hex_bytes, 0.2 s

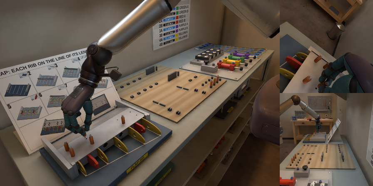R -197 346 453, 0 100 -1, -68 0 -74, 3, tips 16 38 124, 24 55 125, 6 56 125, -10 42 58, -22 42 52. Base. Camera 444, -3 46 89, 100 7 0

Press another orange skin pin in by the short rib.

8007E2803800800800FFA800800800800800800800800800800800800800800800800800800
